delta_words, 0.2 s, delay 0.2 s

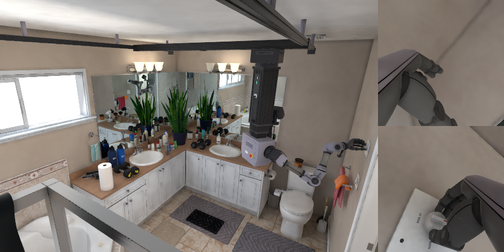R 1394 641 1567, 84 0 -54, 53 -18 83, 29, tips 15 24 124, 22 68 125, 5 68 125, -12 62 122, -31 63 110. L 1028 592 2439, 46 -14 88, -88 -18 43, 96, tips 15 12 123, 26 -103 125, 5 -106 125, -16 -106 122, -40 -102 103. Base. Camera 2222, 0 29 96, 100 -1 0

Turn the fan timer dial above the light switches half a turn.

R right 1 near 1 tipaway 18 tipright 11 close 15t502516496i499492498m500497499r500500500l500500500 L right 0t500500500i501498499m500500500r500500500 B500500500
